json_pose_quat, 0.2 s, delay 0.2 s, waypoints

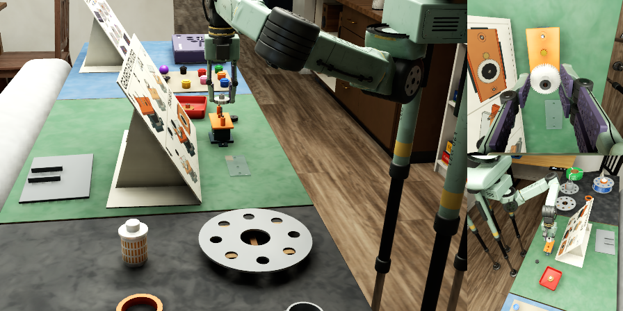R 597 -162 127, 0 0 -100, -100 2 0, 38. Base. Camera 707 1137 549, -10 -90 -41, -99 10 1
{"arm": {"position": [0.597, -0.162, 0.127], "rotation": [0.001, 0.701, -0.713, -0.002], "gripper": 0.038}, "base": [0.000, 0.000, 0.000]}

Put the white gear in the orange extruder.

{"arm": {"position": [0.597, -0.163, 0.120], "rotation": [0.000, 0.701, -0.713, -0.001], "gripper": 0.031}}
